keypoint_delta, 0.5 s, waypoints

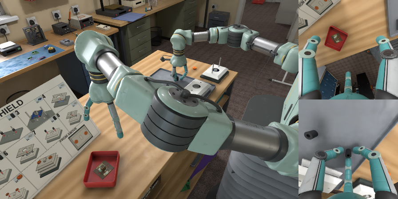R 138 631 989, 0 100 0, 65 0 76, 27, tips 0 -22 147, 19 11 147, -18 11 147. L -145 435 459, 0 100 0, 54 0 84, 142, tips 0 82 147, 71 -41 147, -71 -41 147. Base. Camera 655, -3 62 78, 100 5 0

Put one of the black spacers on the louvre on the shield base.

R500500500517500521483500479t500511500i490495500m509495500 L500500500499501500499501500 B500500500
